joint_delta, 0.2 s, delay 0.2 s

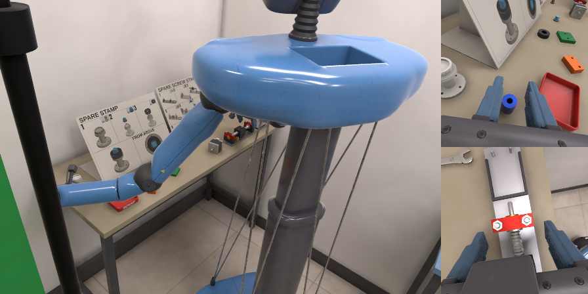R joints -8 41 51 -24 -83 69, 708 -223 918, 21 -38 -90, -87 -49 0, 85. L joints 78 30 54 57 -112 70, 336 601 921, 68 -58 -46, -65 -76 0, 34. Torso joints 726. Base. Camera -772 561 1782, 78 -33 -53, -35 -93 8

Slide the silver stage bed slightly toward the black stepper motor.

R500502491500507503500 L500500501500500500500 B500500500
